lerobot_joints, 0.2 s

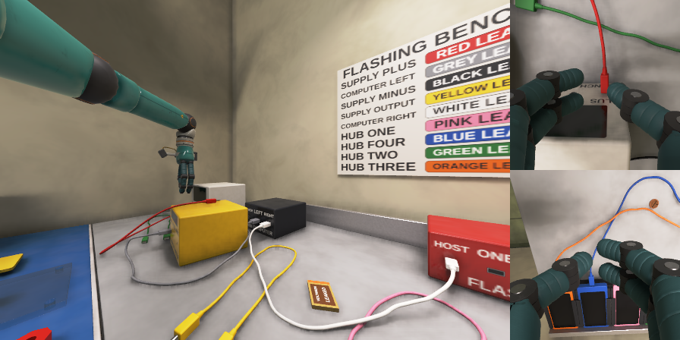R joints 97 121 -53 119 119 -99 -51, 339 -420 233, 0 0 -100, 18 98 0, 4, tips 0 -11 146, 12 10 147, -12 10 147. L joints 114 88 -103 49 -64 91 55, 505 601 120, -8 -7 -99, 29 95 -9, 19, tips 0 19 145, 12 -17 146, -12 -17 146. Torso joints 405. Base. Head 36 0. Camera 172 53 186, 81 59 0, 59 -81 0
{"right_j1.pos": 97.0, "right_j2.pos": 121.1, "right_j3.pos": -52.9, "right_j4.pos": 119.0, "right_j5.pos": 118.7, "right_j6.pos": -99.4, "right_j7.pos": -51.2, "right_grip.pos": 3, "right_thumb_x.pos": 0.0, "right_thumb_y.pos": -10.8, "right_thumb_z.pos": 145.7, "right_index_x.pos": 11.5, "right_index_y.pos": 9.9, "right_index_z.pos": 146.5, "right_middle_x.pos": -11.5, "right_middle_y.pos": 10.4, "right_middle_z.pos": 146.6, "left_j1.pos": 114.1, "left_j2.pos": 88.4, "left_j3.pos": -102.7, "left_j4.pos": 49.2, "left_j5.pos": -64.2, "left_j6.pos": 91.4, "left_j7.pos": 55.5, "left_grip.pos": 15, "left_thumb_x.pos": 0.0, "left_thumb_y.pos": 19.1, "left_thumb_z.pos": 145.3, "left_index_x.pos": 11.5, "left_index_y.pos": -17.5, "left_index_z.pos": 146.3, "left_middle_x.pos": -11.5, "left_middle_y.pos": -17.2, "left_middle_z.pos": 146.3, "t1.pos": 405.0, "forward.pos": 0.0, "left.pos": 0.0, "turn_left.pos": 0.0, "pan.pos": 36.0, "tilt.pos": 0.0}

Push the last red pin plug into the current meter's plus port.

{"right_j1.pos": 97.0, "right_j2.pos": 121.1, "right_j3.pos": -52.9, "right_j4.pos": 119.0, "right_j5.pos": 118.7, "right_j6.pos": -99.4, "right_j7.pos": -51.2, "right_grip.pos": 3, "right_thumb_x.pos": 0.0, "right_thumb_y.pos": -10.7, "right_thumb_z.pos": 145.8, "right_index_x.pos": 11.5, "right_index_y.pos": 9.8, "right_index_z.pos": 146.5, "right_middle_x.pos": -11.5, "right_middle_y.pos": 10.3, "right_middle_z.pos": 146.6, "left_j1.pos": 119.9, "left_j2.pos": 95.6, "left_j3.pos": -101.9, "left_j4.pos": 65.0, "left_j5.pos": -69.5, "left_j6.pos": 90.1, "left_j7.pos": 64.2, "left_grip.pos": 16, "left_thumb_x.pos": 0.0, "left_thumb_y.pos": 18.9, "left_thumb_z.pos": 145.4, "left_index_x.pos": 11.5, "left_index_y.pos": -18.3, "left_index_z.pos": 146.8, "left_middle_x.pos": -11.5, "left_middle_y.pos": -17.6, "left_middle_z.pos": 146.5, "t1.pos": 405.0, "forward.pos": -0.1, "left.pos": 0.0, "turn_left.pos": 0.0, "pan.pos": 35.9, "tilt.pos": 0.0}
